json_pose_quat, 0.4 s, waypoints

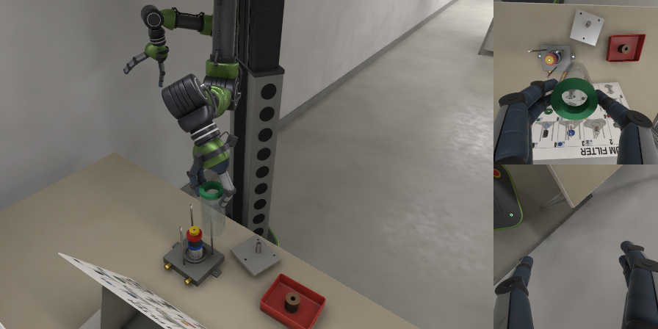R 270 -220 272, 52 0 -85, 85 0 52, 126, tips 0 -75 146, 12 74 147, -12 74 147. L 253 609 319, 0 1 -100, -44 90 1, 49, tips 0 33 145, 12 -34 147, -12 -33 147. Base. Camera 442 1222 882, -33 -73 -59, -92 38 4
{"right": {"position": [0.270, -0.220, 0.272], "rotation": [0.193, 0.679, 0.681, 0.191], "gripper": 0.126, "thumb": [0.000, -0.075, 0.146], "index": [0.012, 0.074, 0.147], "middle": [-0.012, 0.074, 0.147]}, "left": {"position": [0.253, 0.609, 0.319], "rotation": [0.001, -0.228, 0.974, 0.005], "gripper": 0.049, "thumb": [0.000, 0.033, 0.145], "index": [0.012, -0.034, 0.147], "middle": [-0.012, -0.033, 0.147]}, "base": [0.000, 0.000, 0.000]}

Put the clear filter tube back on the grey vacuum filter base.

{"right": {"rotation": [0.193, 0.679, 0.681, 0.192]}, "left": {"position": [0.280, 0.522, 0.299], "rotation": [0.000, -0.219, 0.976, 0.001], "gripper": 0.035, "thumb": [0.000, 0.017, 0.140], "index": [0.012, -0.019, 0.144], "middle": [-0.012, -0.019, 0.144]}}
